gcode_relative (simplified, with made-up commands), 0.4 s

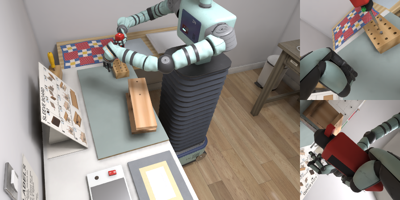R 444 -202 1120, 89 44 -8, -44 90 6, 5, tips 14 31 101, 17 54 102, 3 44 96. L 528 -91 1019, -2 9 -100, -19 98 9, 0, tips 18 -37 68, 15 -40 105, 5 -37 62. Base. Camera 809 977 1867, -33 -63 -70, -90 42 5

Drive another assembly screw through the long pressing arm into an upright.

T1 G91 G1 X-0.1 Y-1.4 Z-8.5 A0.0 B0.0 C0.0 S0.0
T1 M100 (thumb) -1.4 0.3 0.8
